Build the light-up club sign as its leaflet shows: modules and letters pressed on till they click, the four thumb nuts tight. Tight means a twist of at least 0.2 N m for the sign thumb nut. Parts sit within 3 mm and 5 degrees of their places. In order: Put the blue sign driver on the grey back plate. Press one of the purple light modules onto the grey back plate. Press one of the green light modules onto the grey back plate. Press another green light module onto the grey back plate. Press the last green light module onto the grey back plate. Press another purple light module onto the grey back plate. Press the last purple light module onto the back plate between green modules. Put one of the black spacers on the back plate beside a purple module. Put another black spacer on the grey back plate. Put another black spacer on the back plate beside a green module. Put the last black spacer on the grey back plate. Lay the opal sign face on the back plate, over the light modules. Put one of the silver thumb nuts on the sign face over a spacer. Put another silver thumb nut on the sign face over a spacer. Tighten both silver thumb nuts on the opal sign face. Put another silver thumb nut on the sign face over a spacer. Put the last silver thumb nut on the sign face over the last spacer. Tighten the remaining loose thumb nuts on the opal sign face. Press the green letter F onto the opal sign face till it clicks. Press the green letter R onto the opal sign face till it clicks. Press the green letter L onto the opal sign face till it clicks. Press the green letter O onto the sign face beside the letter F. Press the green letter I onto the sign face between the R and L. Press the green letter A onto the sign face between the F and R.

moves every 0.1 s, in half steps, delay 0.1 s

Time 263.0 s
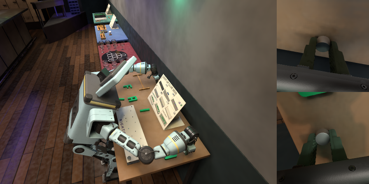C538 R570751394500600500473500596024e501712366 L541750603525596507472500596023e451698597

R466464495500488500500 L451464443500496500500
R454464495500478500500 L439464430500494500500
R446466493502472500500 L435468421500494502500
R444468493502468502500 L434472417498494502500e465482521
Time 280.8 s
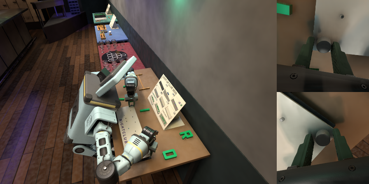C538 R505743388500600500590500457031e453688331 L473743503500600500402500482032e466700580

R500500500500494500500 L500500500500494500500
R500500500500460500500 L500500500500460500500
R500500500500420500500 L500500500500420500500e500492502
R500500500500402500500 L500500500500402500500
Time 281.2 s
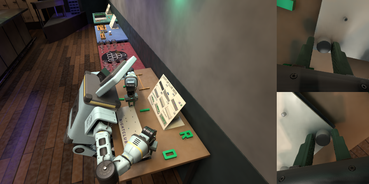C538 R505743388500600500600500496031e453688331 L473743504500600500417500445032e466700580

R500500500500398500500 L500500500500398500500
R500500500500396500500 L500500500500396500500
R500500500500396500500 L500500500500396500500
R500500500500396500500 L500500500500396500500e500492500
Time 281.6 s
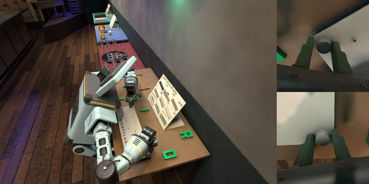C538 R505743388501600500574500568031e453688331 L473743503501600500480500402032e466699580

R500500500500396500500 L498502500500396500500
R500500500500398502500 L500500500500398500500
R500500500500398502500 L500500500500398502500
R500500500500396500500e498508500 L500500500500396502500e498492500
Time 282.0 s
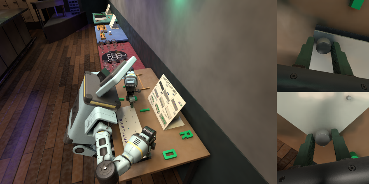C538 R505743388500600500514500599031e454688331 L473743503501600499547499412032e466698580

R500500500500396500500 L500500500502396500500
R500500500500396500500 L500500500502396500500
R500502500500396500500 L500500500500396500500
R500500500500398500500 L500500500500398500500
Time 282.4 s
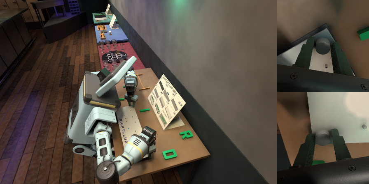C538 R505743388500600500439500580031e453689331 L473743503501600500596499471032e466697580

R500500500500398500500 L500500500500398500500e500490500
R500500500500396500500 L500500500500396502500
R500500500500396500500 L500500500500396502500
R500500500500398500500 L500500500500398500500
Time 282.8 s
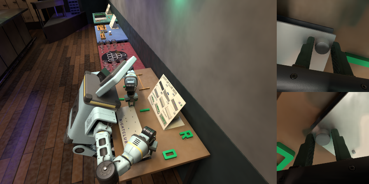C538 R505743388501600500401501514031e453689331 L473743503500600500588500547032e466696580

R500500500500398500500 L500500500500398500500
R500500500500396500500 L500500500500396500500e500492500
R500500500500396500500 L500500500500396500500
R500500500500396500500 L500498500500396500500
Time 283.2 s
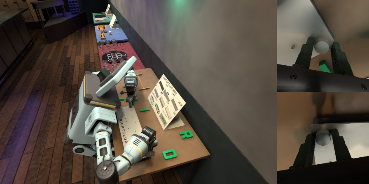C538 R505743388500600500420500439031e453689331 L473743503501600500529500596032e466695580

R500500500500398500500 L500500500500398502500e498488500
R500500500500398500500e502504500 L500500500500398502500
R500500500500396500500 L500500500500396500500
R500500500500396500500 L500500500500396500500
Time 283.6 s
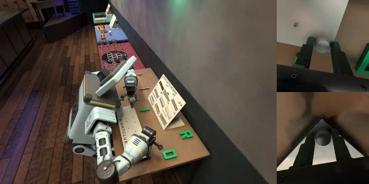C538 R505743388500600500487500401031e453689331 L473743503500600500453500588032e466693581

R500500500500398500500 L500500500500398500500
R500500500500398500500 L500500500500396500500
R500500500500402500500 L500500500500402500500e500492500
R500500500500436500500 L500500500500436500500
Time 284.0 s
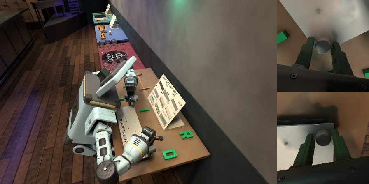C538 R505744388500600500559500419031e453689331 L473743503501600500405500530032e466692581

R500498500500476500500 L500500500500476500500
hold
hold
R500502500500500500482 L500500500500500500482
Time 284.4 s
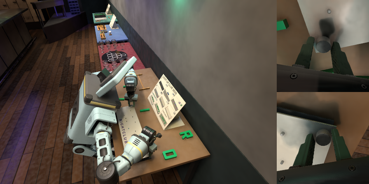C538 R505743388500600500567499426031e453690331 L473743503501600500402501520032e466692581

hold
hold
hold
R500500502500506500500 L500500500500506500500
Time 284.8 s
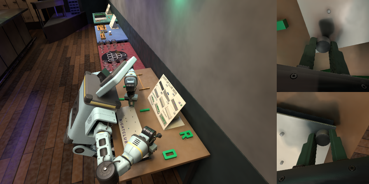C538 R505743388501600500567499426024e453690331 L473743503500600500402500520024e466692581

R500500502500540500500 L500500500500540500500
R500500502500580500500 L500500500500580500500
R500500502500600500500 L500500500500600500500e500502500
R500500502500604500500 L500500500500602500500
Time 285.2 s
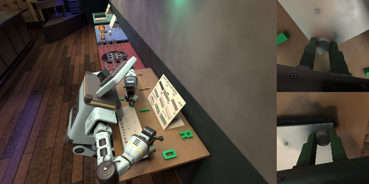C538 R505743387500600500524500403024e453689331 L473743503500600500424500565023e466693581

R500500502500604500500 L500500500500602500500
R500500502500604500500 L500500500500604500500
R500500502500604500500 L498500502500604500500e500504502
R500500502500606500500e500508498 L498500502498604500500
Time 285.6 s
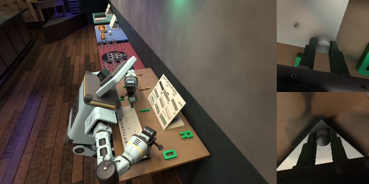C538 R505743387500600500449500414024e453688331 L474743503500600500492500600023e466694580

R500500502500606500500 L498500502500604500500
R500500502500604500500 L497500504500604500500
R500500502500604500500 L499500504500604500500
R500500502500604500500 L499500504500602500500e498504502
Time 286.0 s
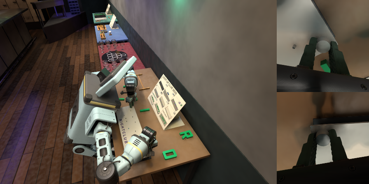C538 R505743387500600500401500486024e453689331 L473743503501600500572500569023e466696580

R500500502500604500500 L499500504500602500500
R500500502500602500500 L499500506500604500500
R502500502500604500500 L499500506500604500500
R502500502500604500500e504508501 L501500506500604500500e500500502
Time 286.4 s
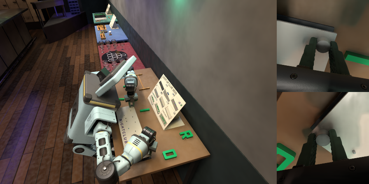C538 R505743387500600500415500552024e453688331 L473743503500600499600500508023e466697580

R502500502500604500500 L501500506500604498500
R502500502500604500500 L501500506500602498500
R502500502500604500500 L503500507500602498500
R502500502500604500500 L503500505500604498500
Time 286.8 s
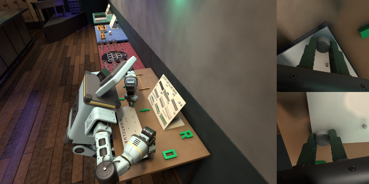C538 R505743387501600500477500597024e453689331 L473743503500600499576500435023e466698580

R502500502500604502500 L503500505500604498500e500498502
R502500502500602502500 L503500505500602498500
R502500502500604500500 L505500505498602498500
R502500502498604500500 L505500503498602498500
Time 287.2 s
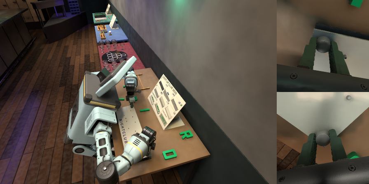C538 R505744388500600500561500579024e453688331 L473743503499600500498500400024e466699580

R502500500498604500500 L505500503498604498500e498500502
R502500500500602500500e500502500 L504500503498604498500
R502500500500604500500 L504500501498604498500
R502500500500604500500 L504500501498602498500
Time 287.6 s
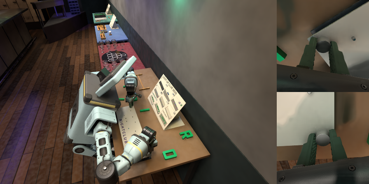C538 R505744388500600500597500523024e453689331 L473743503500600500435500424023e466699580

R500500500500604500500 L504500501498602500500
R500500500500598500500 L504500501498598500500e498498502
R500500500500564500500 L502500500498564500500
R500500500500524500500 L502500500500524500500
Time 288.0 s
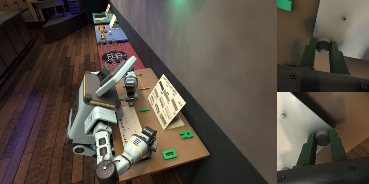C538 R505744388500600500591500458024e453688331 L473743503500600500402500480023e466700580

hold
hold
R500500500500500500514 L502500500500498500515
R500500500500500500508 L502500500500498500508
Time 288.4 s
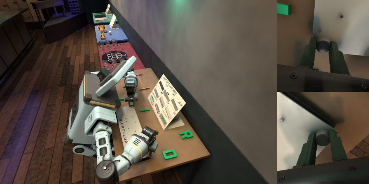C538 R505744388500600500590500456028e453688331 L473743503500600500402500482028e466700580

hold
L500500500500500500500
R500500500500494500500 L500500500500496500500
R500500500500460500500 L500500500500460500500
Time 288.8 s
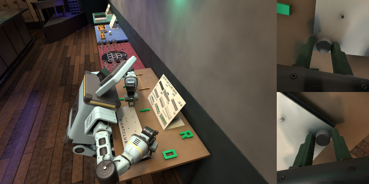C538 R505744388500600500591500458032e453688331 L473743503500600500402500481031e466700580

R500500500500420500500 L500500500500420500500
R500500500500400500500e502510500 L500500500500400500500
R500500500500398500500 L500500500500396500500
R500500500500396500500 L500500500500396500500e500492500
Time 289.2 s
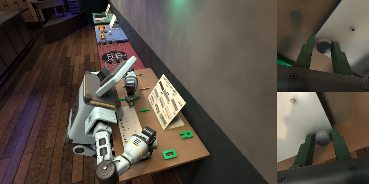C538 R505744388500600500597500524032e453689331 L473744503500600500436500423031e466700580

R500500500500396500500 L500500500500398500500
R500500500500398500500 L498500500500398500500
R500500500500398500500 L500500500500396500500
R500500500500396500500 L500500500500396502500e500492500
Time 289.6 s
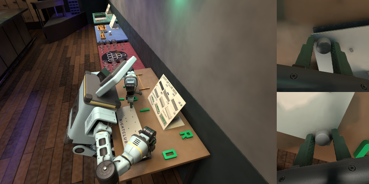C538 R505744388500600500543500590032e453689331 L473744503501600500519500402031e466699580

R500500500500396500500 L500500500500396502500
R500500500500396500500 L500500500502396500500
R500500500500398500500 L500500500502398500500
R500500500500396500500 L500500500500396500500
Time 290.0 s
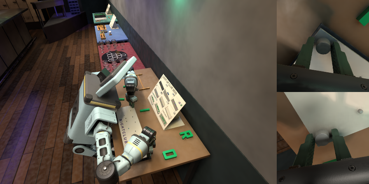C538 R505744388500600500476500597032e453689331 L473744503500600500577500436031e466698580

R500500500500396500500 L500500500500396500500
R500500500500396500500 L500500500500396500500e498490502
R500500500500396500500e504506501 L500500500500396500500
R500500500500398500500 L500500500500398500500
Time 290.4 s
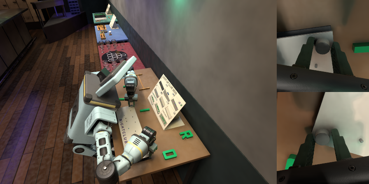C538 R505744388500600500414500551032e453689331 L473743503501600500599499510031e466696580

R500500500500398500500 L500502500500398502500
R500500500500398500500 L502498500500398500500
R500500500500396500500 L500500500500396500500e500490500
R500500500500396500500 L500500500500396500500
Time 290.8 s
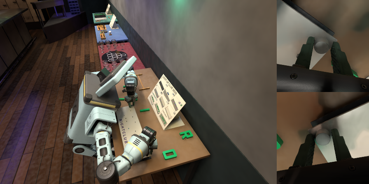C538 R505744388500600500406500466032e453689331 L473744503501600500555499583031e466695580

R500500500500396500500 L500500500500396502500
R500500500500398500500 L500500500500396502500
R500500500500396500500 L500500500500396500500
R500500500500396500500 L500500500500398500500e498486500
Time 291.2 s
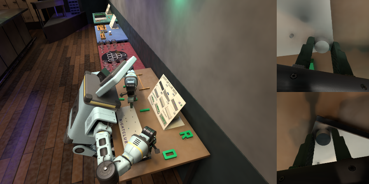C538 R505744388500600500449500414032e454689331 L473744503500600500489500599031e466695580

R500500500500398500500e500500500 L498500500500398500500
R500500500502398500500 L500500500500396500500
R500500500502396500500 L500500500500396500500
R500500500500396500500 L500498500500396500500
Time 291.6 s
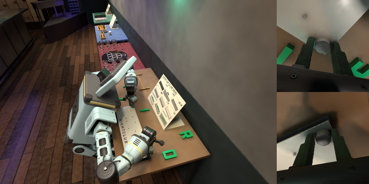C538 R505744388500600500534500406032e453689331 L473743503501600500416501555031e466693580

R500500500500402500500 L500500500500402500500e500492500
R500500500500436500500 L500500500500436500500
R500500500500476500500
L500500500500496500500
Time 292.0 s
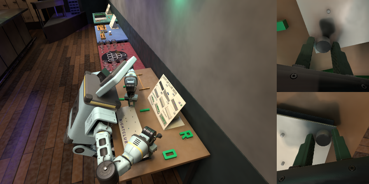C538 R505744388500600500568500426032e454689331 L473743503501600500402501520031e466692580

R500500500
hold
R500500500500500500482 L500500500500502500482
hold
hold
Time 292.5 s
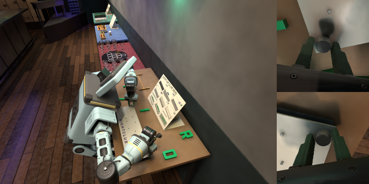C538 R505744388500600500567500426024e454689331 L473743503500600500402500520024e466692580

hold
R500500500500506500500 L500500500500504500500
R500500500500540500500 L500500500500538500500
R500500500500580500500 L500500500500580500500
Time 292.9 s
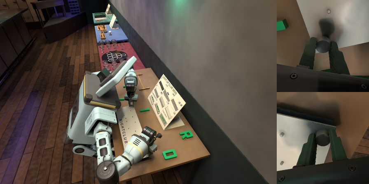C538 R505744388500600500558500418024e453689331 L473744503500600500405500532024e466692580

R500500502500600500500 L500500500498600500500e498502500
R500500502500604500500e500506498 L500500500498604500500
R500500502500602500500 L500500500500602500500
R500500502500602500500 L500500500500602500500
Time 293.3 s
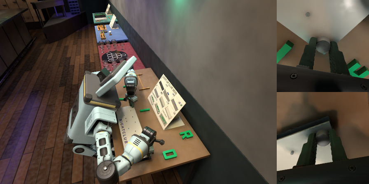C538 R505744387500600500494500400024e453689331 L473744503500600500445500584024e466693580

R500500502498604500500 L498500502500604500500
R500500502498604500500 L498500502500604500500
R500500502500604500500 L498500502500604500500e500502502
R500500502500604500500 L498500502498604500500
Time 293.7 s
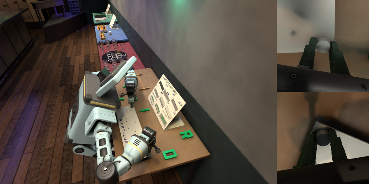C538 R505744387500600500419500441024e453689331 L474744503500600500530500595024e466695580

R500500502500604500500 L499500504498604500500
R499500504500604500500 L499500504500604500500
R499500504500602500500 L499500504500604500500e500500502
R499500504500604500500 L499500506500604500500
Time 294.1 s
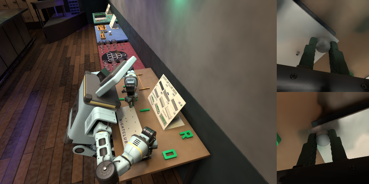C538 R505744387500600500400500506024e453688331 L473744503500600500584500554024e466696580

R501500504500604500500 L499500506500604500500
R502500502500602500500 L501500506500604500500
R502500502500602500500 L501500506500604498500
R502500502500604500500 L501500506502602498500e500498500
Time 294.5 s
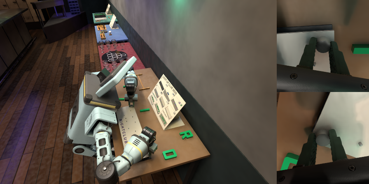C538 R505744387500600500434500575024e453688331 L473744503500600499598500478024e466698580

R502500502500604500500e504508501 L503500507502602498500
R502500502500604500500 L503500505500604498500
R502500502500604500500 L503500505500604498500
R502500502500604500500 L503500505500604498500
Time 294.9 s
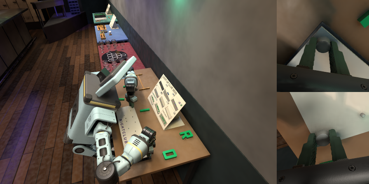C538 R505744387500600500506500600024e453689331 L473744503500600500554500416024e466698580

R502500502500604500500 L503500505500604498500e500500502
R502500500500604500500 L505500503498602498500
R502500500500604500500 L505500503498602498500
R502500500500602500500 L504500503498602498500e497500504
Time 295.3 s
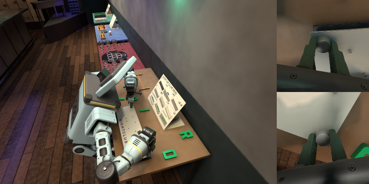C538 R505744388501600500581499558024e453689331 L473744503500600500469500405024e467699580

R502500500500604502500 L504500503498604498500
R502500500500604502500 L504500501498604498500
R500500500498604500500 L504500501498604500500
R500500500498598500500 L504500501498598500500
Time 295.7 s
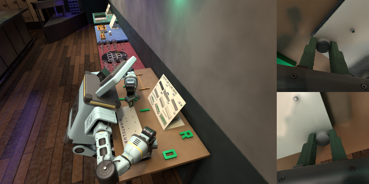C538 R505744388500600500600500493024e453688331 L473744503500600500415500447024e466700580

R500500500500564500500 L502500500500564500500
R500500500500524500500 L502500500500524500500
hold
hold
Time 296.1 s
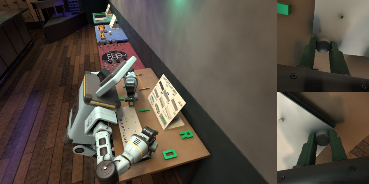C538 R505744388500600500590500456024e453688331 L473744503500600500401500483024e466701580

R500500500500500500514 L502500500500498500515
R500500500500500500508 L502500500500498500508
hold
hold
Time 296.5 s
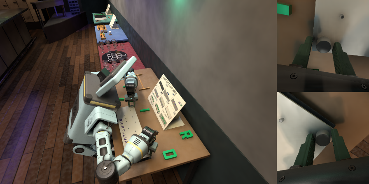C538 R505744388500600500590500456032e453688331 L473744503500600500402500482032e466701580

R500500500500494500500 L500500500500496500500e500492502
R500500500500460500500 L500500500500460500500
R500500500500418500500 L500500500500418500500
R500500500500398500500e502508500 L500500500500398500500
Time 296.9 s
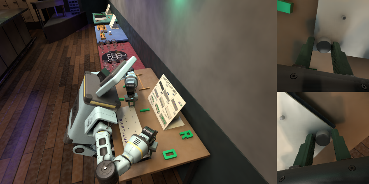C538 R505744388500600500599500486032e453688331 L473744503500600500412500453032e466700580

R500500500500394500500 L500500500500394500500
R500500500500394500500 L500500500500394500500
R500500500500394502500 L500500500500394500500e500492500
R500500500500394502500 L500500500500394500500
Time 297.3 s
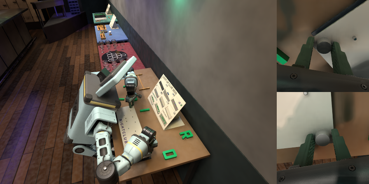C538 R505744388501600500584500554032e453689331 L473744503500600500463500407032e466699580

R500500500500394500500 L500500500500394500500
R500500500500394500500 L500500500500394500500
R500500500500394500500 L500500500500394500500
R500500500500394500500 L500500500500394500500e500492500
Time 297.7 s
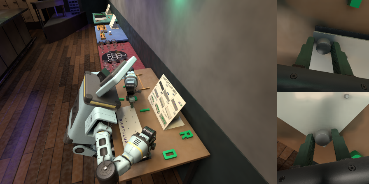C538 R505744388500600500509500600032e453689331 L473744503501600500551499414032e466699580

R500500500500394500500 L500500500500394502500
R500500500500394502500 L500500500500394502500
R500500500500394502500 L500500500500394500500
R500500500500394500500 L500500500502394500500e500490498
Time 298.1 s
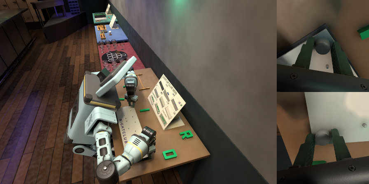C538 R505744388500600500443500582032e454689331 L473744503500600500595499468032e466698580

R500500500500394500500e498502498 L500500500500394500500
R500500500500394500500 L500500498500392500500
R500500500502394500500 L500500500500394502500
R500500500500394500500 L500498500500394502500e500494502
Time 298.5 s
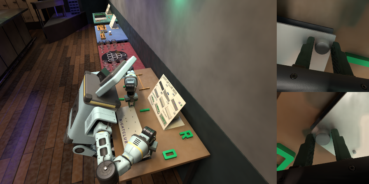C538 R505744388500600500400500505032e453689331 L473744503500600500584500555032e466696580

R500500500500394500500 L500500500500394500500
R500500500500394500500 L500500500500394500500
R500500500500394500500 L500500500500394500500e498488500
R500500500500394500500e502504500 L500500500500394500500
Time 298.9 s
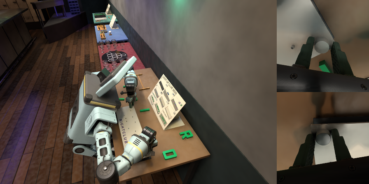C538 R505744388500600500421500439032e453688331 L473744503501600500528500596032e466695580

R500500500500394500500 L500500500500394500500
R500500500500392500500 L498502500500394502500
R500500500500394500500 L500498500500394502500
R500500500500394500500 L500500500500394500500e500492502
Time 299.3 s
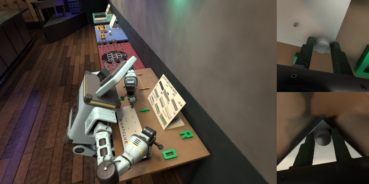C538 R505744388500600500499500400032e454689331 L473744503500600500442500581032e466694580

R500500500500398500500 L500500500500398500500
R500500500500434500500 L500500500500434500500
L500500500500474500500
R500500500 L500500500
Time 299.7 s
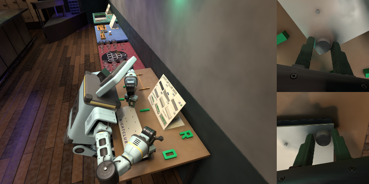C538 R505744388501600499547499412032e454689331 L473744503500600500410500543032e466693580

hold
R500500500500500500482 L500500500500502500482
hold
hold
